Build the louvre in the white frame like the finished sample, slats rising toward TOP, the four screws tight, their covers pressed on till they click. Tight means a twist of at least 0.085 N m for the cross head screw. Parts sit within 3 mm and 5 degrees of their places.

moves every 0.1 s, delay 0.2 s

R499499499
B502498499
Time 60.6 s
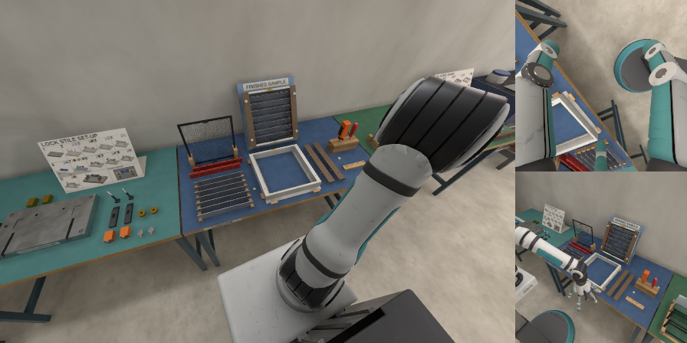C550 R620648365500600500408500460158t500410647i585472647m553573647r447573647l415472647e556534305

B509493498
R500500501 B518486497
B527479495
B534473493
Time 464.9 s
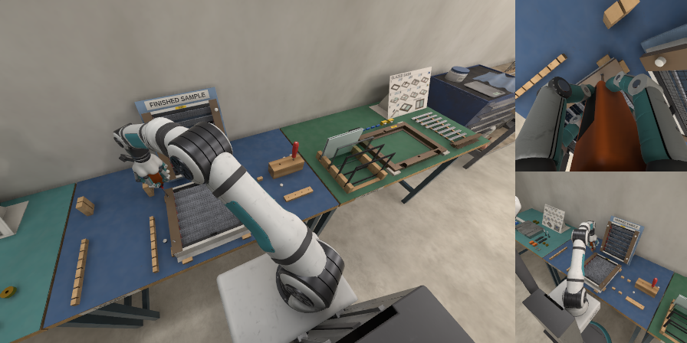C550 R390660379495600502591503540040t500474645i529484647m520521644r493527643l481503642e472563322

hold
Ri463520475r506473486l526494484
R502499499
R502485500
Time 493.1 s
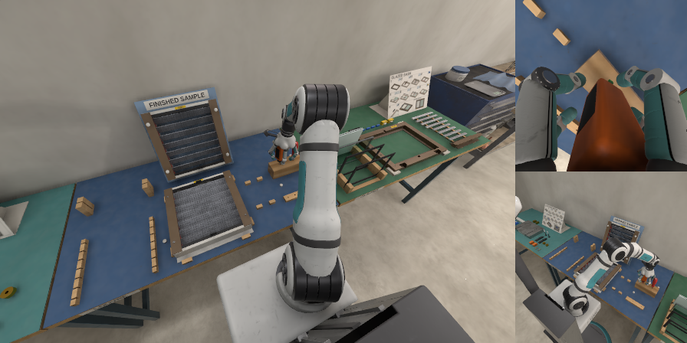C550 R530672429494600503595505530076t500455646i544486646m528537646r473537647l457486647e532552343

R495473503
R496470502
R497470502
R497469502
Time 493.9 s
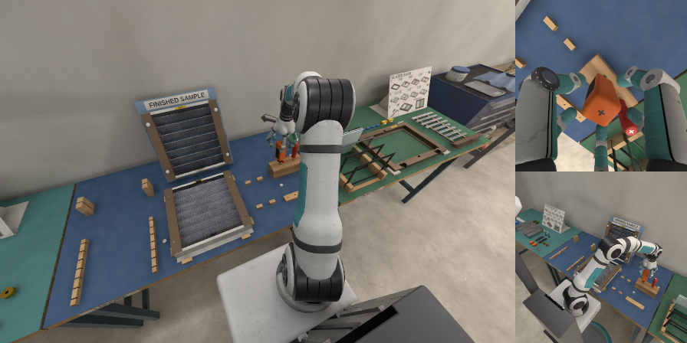C550 R527651431494600503595505531076t500455646i544486646m528537646r473537647l457486647e530546336

R499483501
R499490500
hold
hold
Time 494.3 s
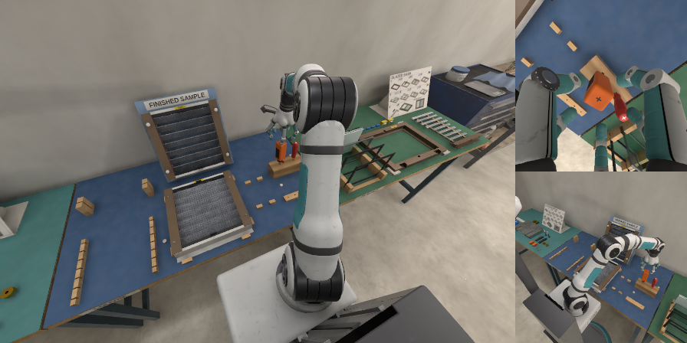C550 R526641432494600503595505530076t500455646i544486646m528537646r473537647l457486647e530545334

hold
Rl499499500
Rt500493502i509497502m503505502r496505501l490496502
Rt500482504i530491502m511516504r488516503l471490502
Rt500468502i552483494m519526502r482525502l452484496
R501499499t500466499i557482483m520527499r478530498l444482484
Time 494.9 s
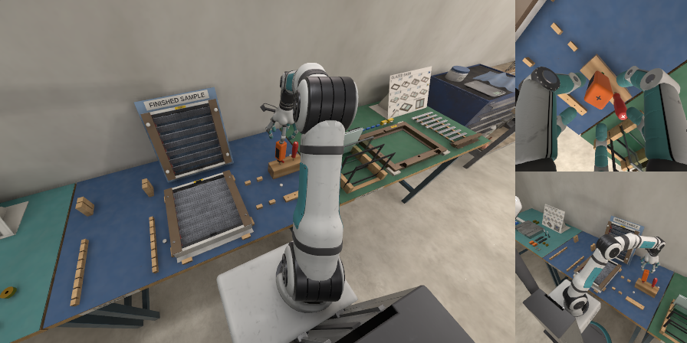C550 R526640433494600503595505530078t500453647i545485647m528538647r473538647l455485647e530544334

Rt500474497i538488485m515520497r484522497l463488486
Rt500486497i523493486m509513497r490513497l479494488
Rt500493498i511496492l489497492
Rl492497493
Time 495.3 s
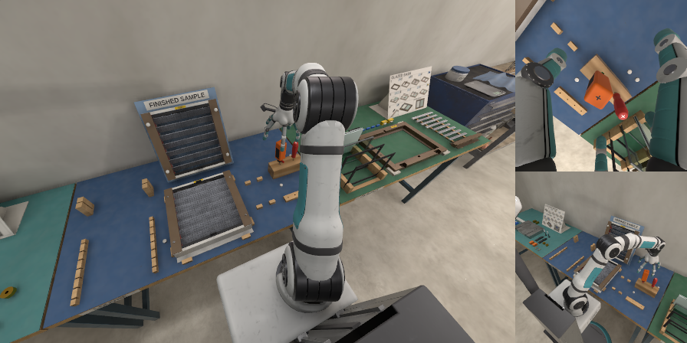C550 R526640433494600503595505530150t500417648i602467637m548566648r451568648l400467639e530544334

Rl494498495
R500499499500501500500t500505500m499499500r501499500
R500499502500504499500t500511500m497496500r503496500
R501499506500508499500t500513500m495493500r505493500
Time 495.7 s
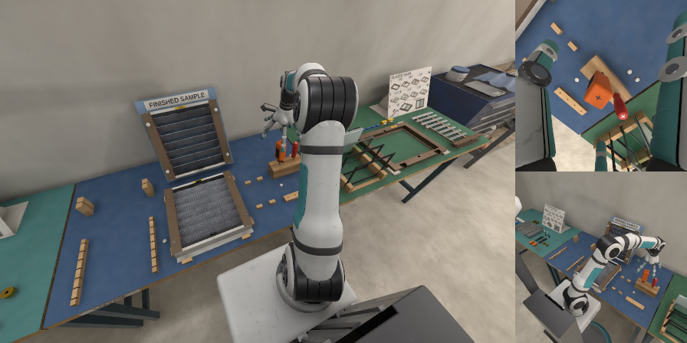C550 R526640433494600503595505530158t500410646i612464630m553573647r447573647l389464630e530544334

R502500511499512500500t500511500m494492500r506492500
R503500515499516500500t500507500m494492499r506491499
R503500517499518499500t500505500m494491499r506491499
R503499517499518499500t500504500m494491500r506491500
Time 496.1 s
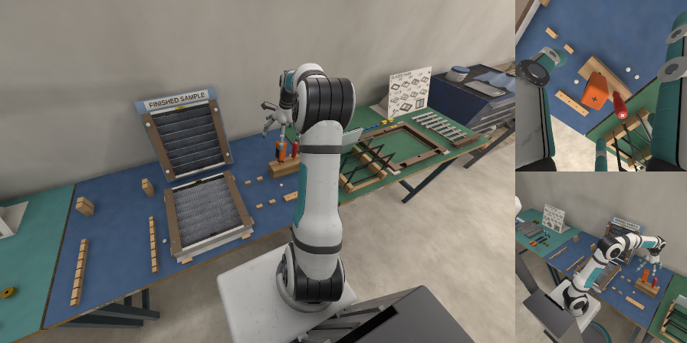C550 R526640436495600503598504520144t500423647i611464631m548566647r452566647l387463629e530546337

R502499516499518499500t500504500m494491500r506491500
R503499516500518499500t500506500m493491500r507491500
R503499517500518499500t500507500m493491500r507491500
R503499517499518499500t500508500m493491500r507491500
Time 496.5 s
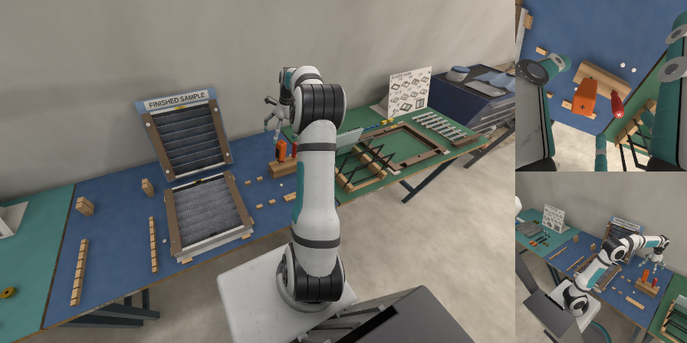C550 R528641443497600501600503493123t500429647i611464631m540555647r459555647l387463629e530552343

R502499517499517499500t500508500m493490500r507490500
R502499516500517499500t500508500m493490500r507490500
R502500516500518499500t500508500m493490500r507490500
R503501516499518499500t500508500m493490500r507491500
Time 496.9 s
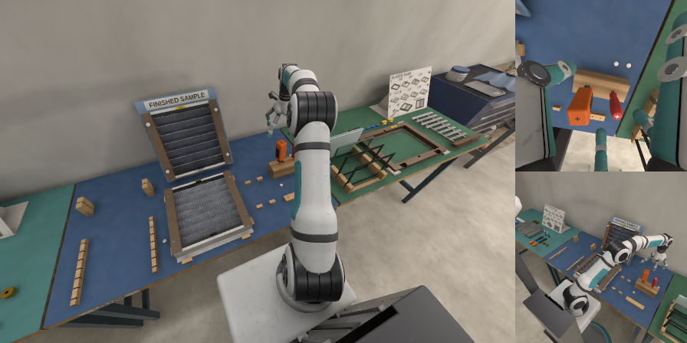C550 R529641451499600501594502466099t500438647i611464631m532545647r467545646l387463629e530560350

R503505515499518499500t500509500m493490500r507490500
R504510512500518499500t500510500m493490500r507490500
R505517509500517500500t500511500m493490500r507490500
R506521507500517500500t500511500m493490500r507491500
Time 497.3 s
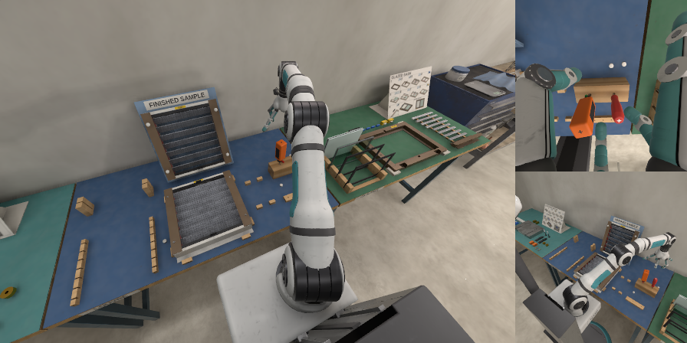C550 R530642458500600499582500442074t500448647i611464631m524533647r475534647l387464629e530570356

R506525506499518499500t500511500m493490500r507491500
R507526506499518499500t500511500m497496500r503496500
R507527506499517499500t500511500m496495500r503496500
R506526505500516499500t500512500r503497500
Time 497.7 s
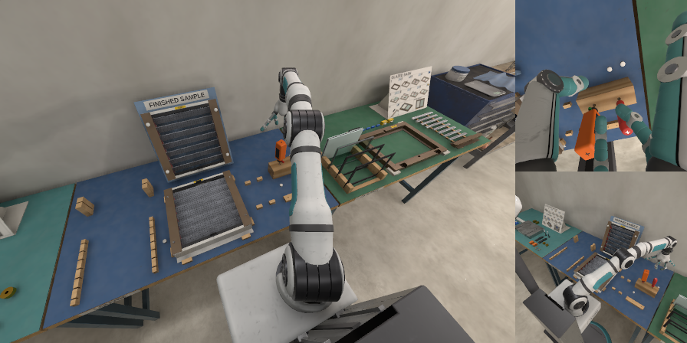C550 R532651462501600498564498423047t500461647i611464631m516522647r483523647l387464629e530579361

R505527501500513499500t500507500m499499500r501499500
R505528498500509499500t500506497i500500499m495493497r505493497l501500501
R505530495500505500500t500501500i501500499m499499500r501499500l500499500
R505530492t500502500m499499500l500499500
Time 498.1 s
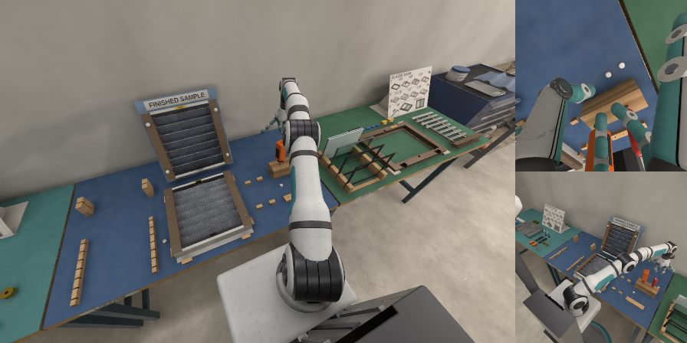C550 R534663464501600497544496410032t500474647i611464631m513518647r487519647l387464629e532588364

R505530491499500500500t500507497i502500499m497496497r503496497l501501501
R505529492t500500501i503499497m501502500r499501500l500501500
R504528493t500499500m501501500r500499500
R503526493500500499500t500504499i500499500m498497499r502497499l502501502
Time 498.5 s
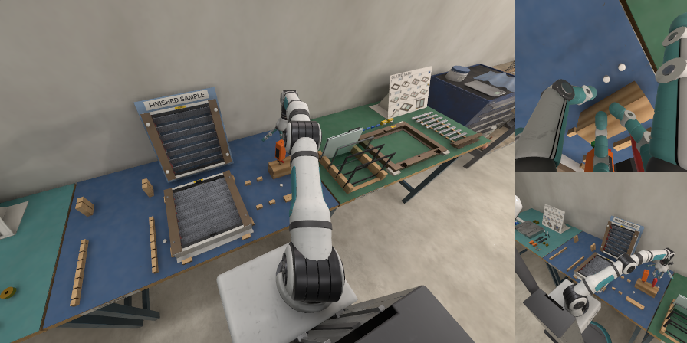C550 R537676462501600496540495408025t500478646i610464632m511516646r488517646l388463630e533590365

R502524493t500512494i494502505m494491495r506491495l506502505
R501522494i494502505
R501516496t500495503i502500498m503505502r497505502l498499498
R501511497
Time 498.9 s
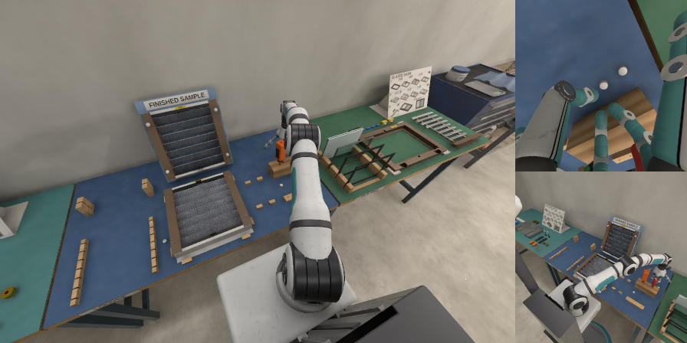C550 R538688459502600495540494408016t500483644i611464631m509513644r491513644l390464631e533593366

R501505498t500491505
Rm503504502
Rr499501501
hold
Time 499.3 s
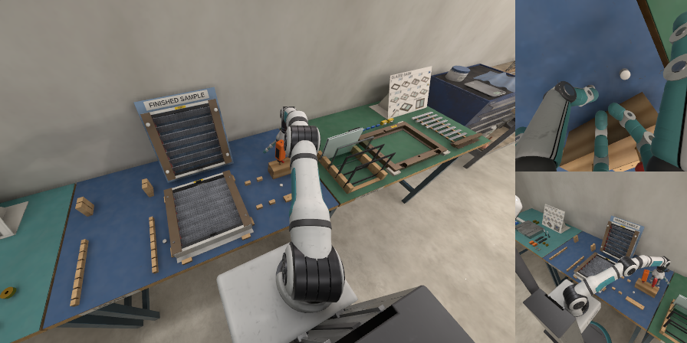C550 R538694458502600495540494408024t500479646i612464630m511516646r489516646l388464630e533594366

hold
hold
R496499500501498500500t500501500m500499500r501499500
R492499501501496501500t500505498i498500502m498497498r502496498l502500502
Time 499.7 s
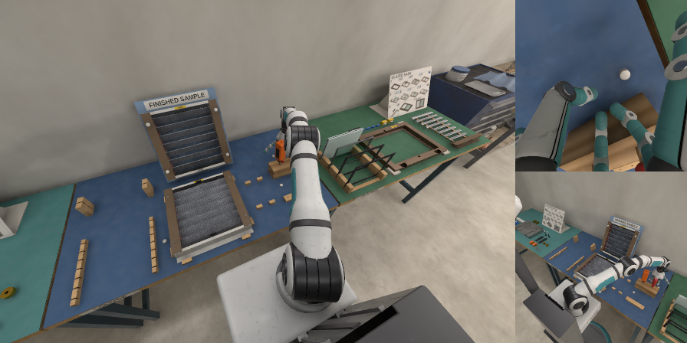C550 R539694458502600495540494408027t500479646i613464629m512517646r488517646l388464630e533594366

R487499502501494501500t500501500i500499500m499499500r500499500l500500499
R484499503501492501500
R482499503502491501500i501500499
R482500503502491501500
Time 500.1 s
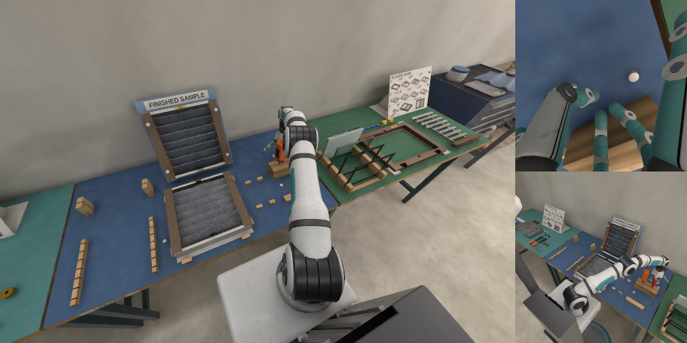C550 R534694459502600496546496411022t500481646i612463630m512516646r489515646l389464630e532594366

R483500503502491501500l498499498
R483500503501492501500l498499498
R486500502501493501500
R490500501501495500500
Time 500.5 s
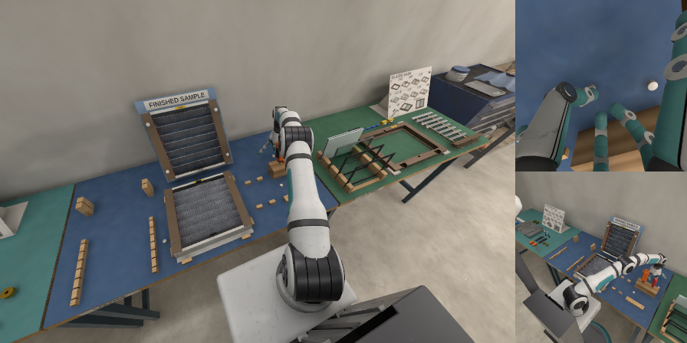C550 R527694461501600499558499418024t500480646i613463629m512516646r488516646l392465633e529595366

R495499500l496499496
hold
Rl497499498
hold
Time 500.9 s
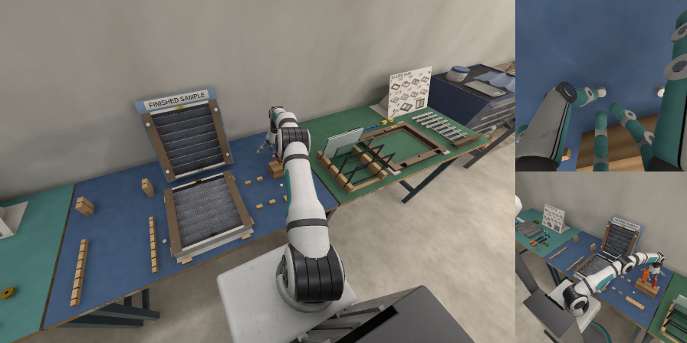C550 R523695462501600500562499422024t500480646i613463629m512516646r488516646l392465633e527596367

Rl496499496
hold
hold
R500504497
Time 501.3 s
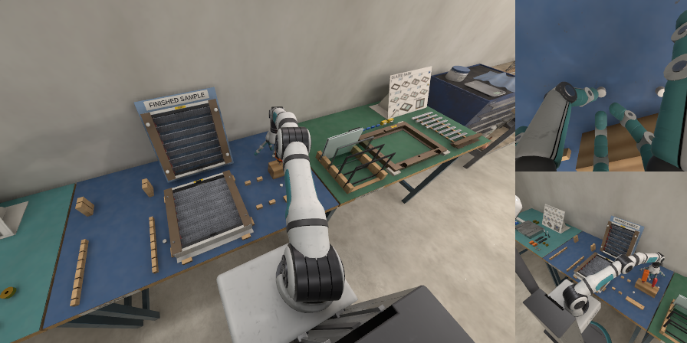C550 R523695462500600500562499422024t500480646i613463629m512516646r488516646l389464631e527596367

R500509496
R500512497
R500511498
R500507498
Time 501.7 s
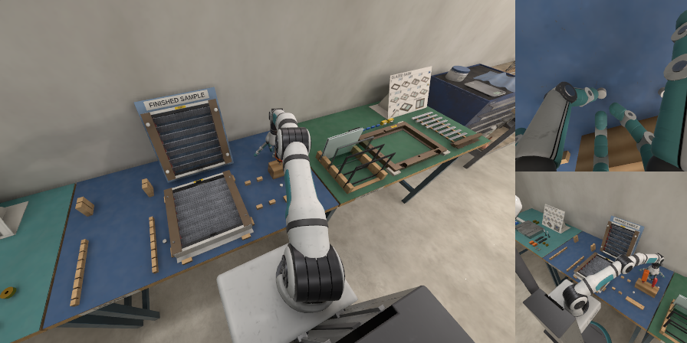C550 R523697462500600500562499422024t500480646i613463629m512516646r488516646l388464629e527597367

hold
hold
hold
R501502499
R501506499
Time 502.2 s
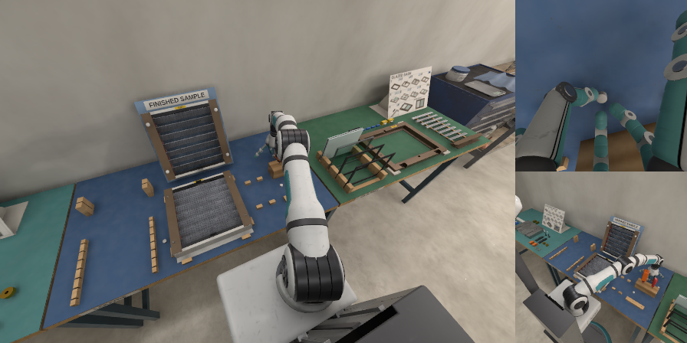C550 R523700461500600500562499422024t500480646i613463629m512516646r488516646l388464629e527598367

R500508499
R500506500
hold
hold
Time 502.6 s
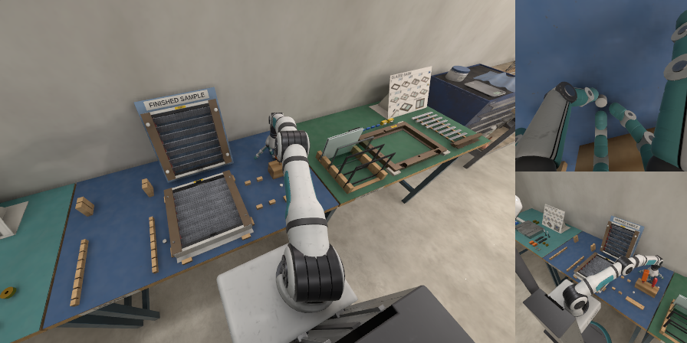C550 R523703461500600500562499422024t500480646i613463629m512516646r488516646l388464629e527600367

hold
Rt500501500m499499500r501499500
Rt500504500m497496500r503497500
Rr503496500
Rt500505500r503496500
Rt500502499i498501502m499498499r501498499l501500502
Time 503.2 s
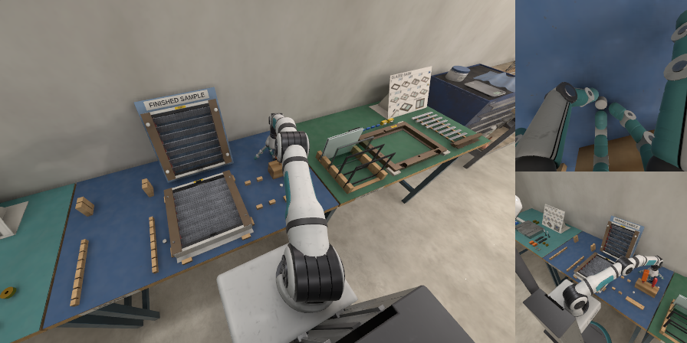C550 R523703462500600500562499422022t500481646i613463629m511515646r489515647l388464629e527601367

Rt500501500i500500501m500499500r501499500l499500500
Rt500501499m499499499r501499499l500500501
Rt500502499i497501502l502500501
Rr501498499l503501502
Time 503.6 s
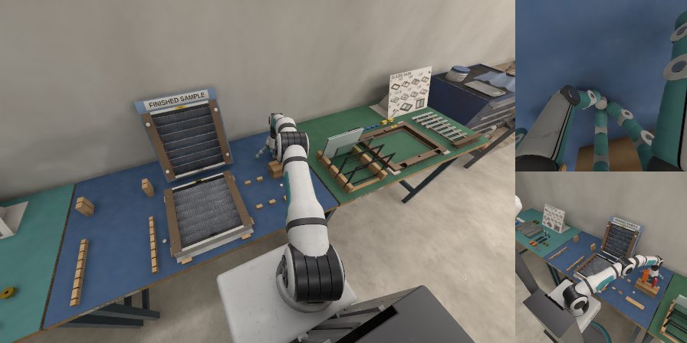C550 R523703462500600500562499422015t500484646i612464630m509512646r491512646l387464629e527601367

Rl503501502
hold
Ri503499498l498499498
hold
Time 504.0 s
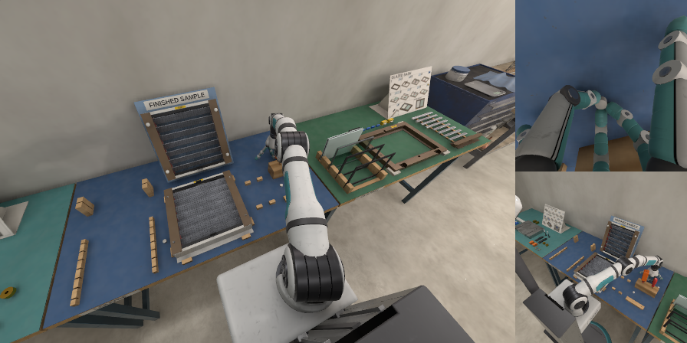C550 R523703462500600500562499422014t500485646i606466635m509512646r491512646l393465635e527601367

hold
R500498499
R500496499
R500494498t500501500i499500501m500499500
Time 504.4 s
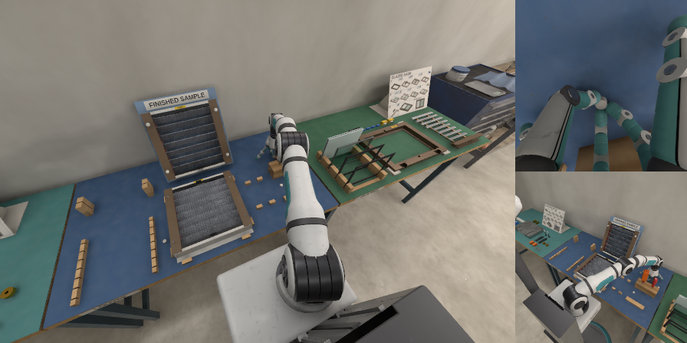C550 R523703462500600500562499422014t500485646i608465633m509512646r491512646l395466636e527601367

R500493498
R500493498
R500493499i500500499
R500494499t500502499
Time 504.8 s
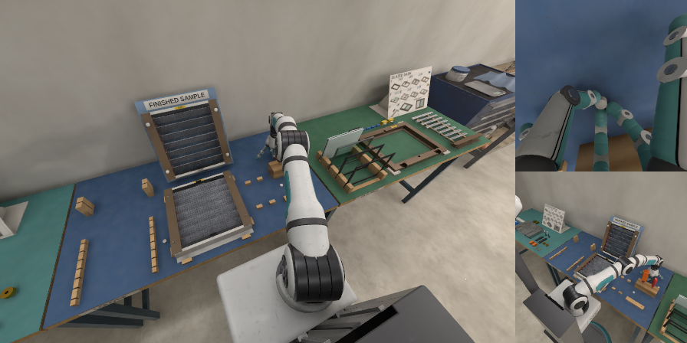C550 R523702461500600500562499422014t500485646i609465633m509512646r491512646l395465636e527600367

R500495499m499499499
Ri502499498
R500498499
Rm499499500r501499500
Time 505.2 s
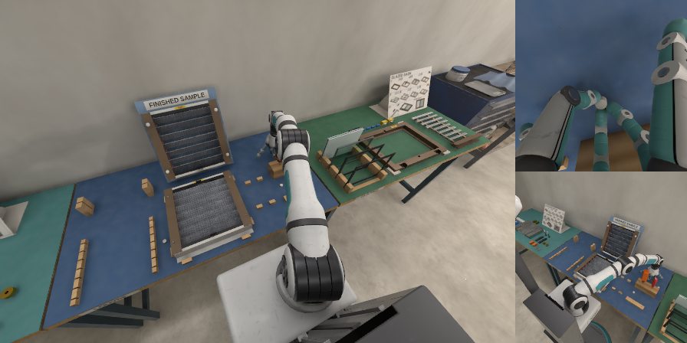C550 R523700461500600500562500422014t500485646i605466636m509512646r491512646l395465636e527598367

hold
R500498498
R499494498
R498489497500499501500
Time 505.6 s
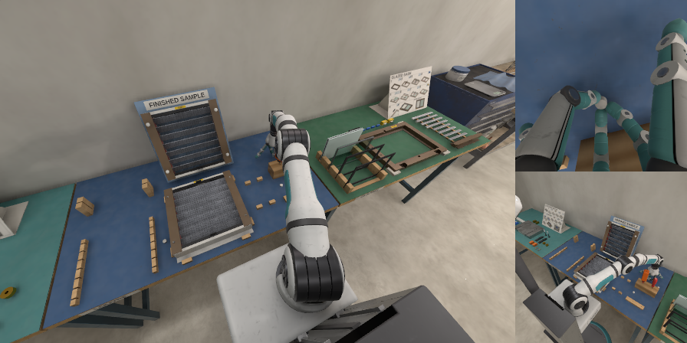C550 R523699461500600500562499422014t500485646i605466636m509512646r491512647l395465636e527598367

R497483496500498501500
R496478495
R494477493500498500500
R492479492
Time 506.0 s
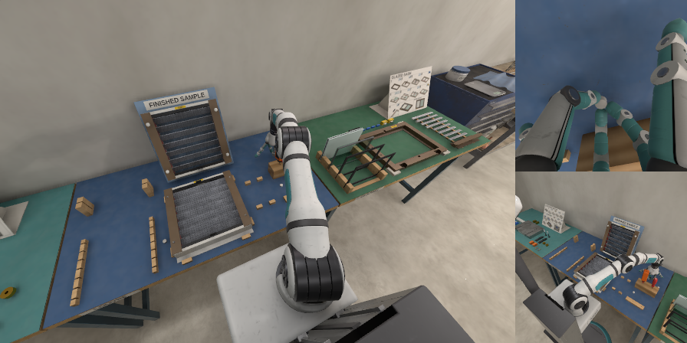C550 R522696461500600500563500422014t500485646i605466636m509512646r491512647l395465636e526594366

R487481490500498500500
R481482488500497500500
R475483485500497500500
R471484482500497500500
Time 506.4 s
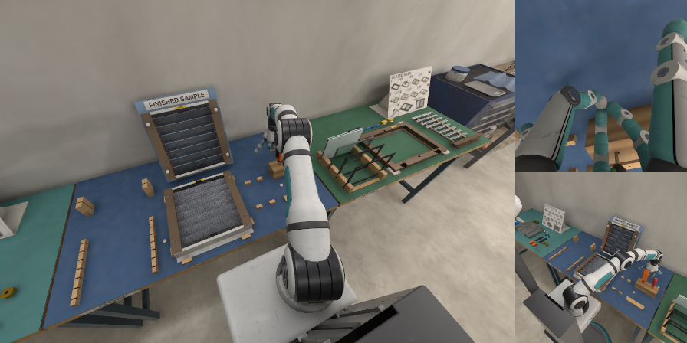C550 R519687458500600500565500424014t500485646i605466636m509512646r491512647l395465636e525585363

R469485479500497500500
R468486478500497500500
R469487478499497500500
R471489477499497500500
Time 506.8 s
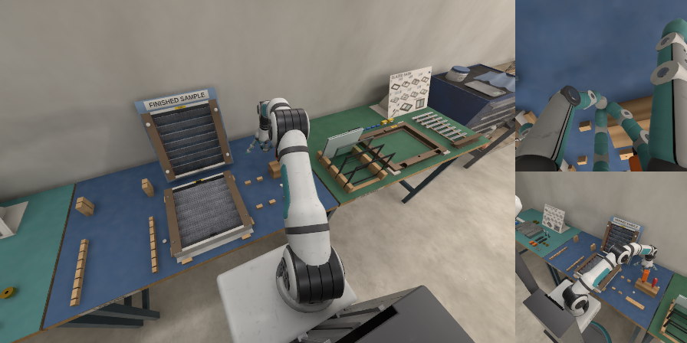C550 R507681451500600500569500427014t500485646i605466636m509512646r491512647l395465636e519575358

R472492475
R472495473500498500500
R473498471500498500500
R473500471
